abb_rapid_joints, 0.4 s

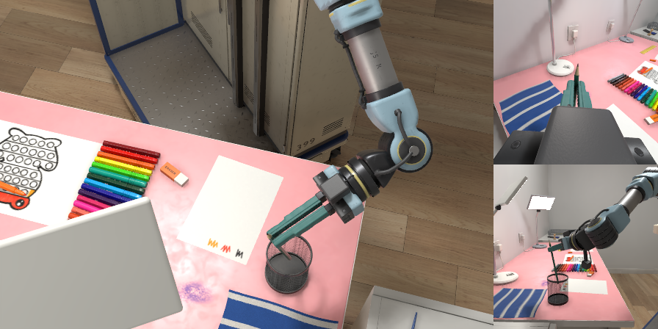R joints -6 73 -10 53 -64 76 123, 869 -335 203, 0 -94 -33, -100 0 0, 6. Torso joints 695. Camera 1175 -565 1039, -45 26 -85, 50 87 0
MoveAbsJ [-6.2,72.7,-10.0,53.0,-64.0,76.5,122.5], vmax, fine, tool0;
g_MoveTo 5.6;
Set_torso [694.6];

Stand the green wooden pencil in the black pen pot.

MoveAbsJ [-6.8,80.0,-10.1,47.7,-62.9,76.7,124.8], vmax, fine, tool0;
g_MoveTo 0.0;
